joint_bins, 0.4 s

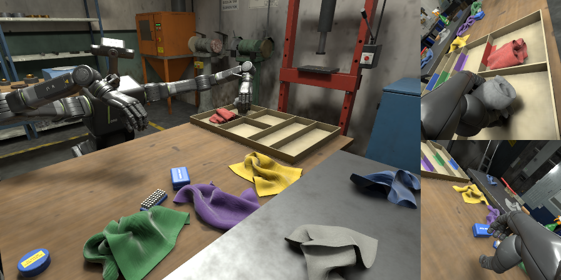R joints 138 51 -91 100 87 -61 30, 629 -172 967, 24 11 -97, 88 40 26, 45, tips 15 17 124, 21 77 125, 4 77 125, -13 78 122, -28 79 110. L joints 118 71 -74 52 116 -100 -71, 533 547 856, 1 -3 -100, -50 87 -3, 22, tips 15 -29 125, 21 -67 126, 4 -65 125, -13 -61 122, -28 -63 109. Torso joints 80. Base. Camera 1356 -553 1272, -64 65 -42, 72 70 -2

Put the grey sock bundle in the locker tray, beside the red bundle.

128 128 128 128 128 128 128 120 128 128 128 128 128 128 128 128 128 128 128 128 128 128 128 114 134 128 138 133 140 126 52 128 128 128 128 128 128 128 128 128 128 128 128 128 128 128 128 128 128 128
